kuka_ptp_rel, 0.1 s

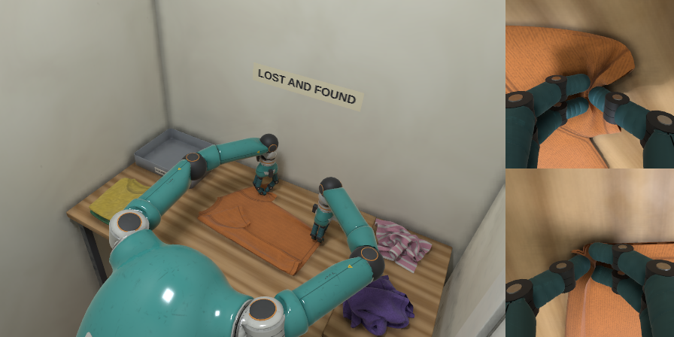R joints 114 53 -73 78 92 -91 -129, 609 -142 815, 1 0 -100, -100 0 -1, 0, tips 0 -8 142, 12 7 143, -12 8 144. L joints 119 40 -78 44 -86 90 -1, 689 153 815, 0 0 -100, 85 -53 0, 0, tips 0 8 142, 12 -8 144, -12 -8 144. Torso joints 330. Base. Camera -328 -466 1885, 65 44 -63, 58 -81 4

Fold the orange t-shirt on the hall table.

R: PTP_REL {A1 0.00, A2 -0.02, A3 0.00, A4 -0.05, A5 0.00, A6 0.00, A7 -0.03}
R: SET_thumb({thumb_x 0.0, thumb_y 1.0, thumb_z -0.1})
R: SET_middle({middle_x 0.0, middle_y -1.1, middle_z -0.2})
L: PTP_REL {A1 -0.05, A2 0.04, A3 0.00, A4 0.12, A5 -0.01, A6 -0.03, A7 0.06}
L: SET_index({index_x 0.0, index_y 1.4, index_z -0.8})
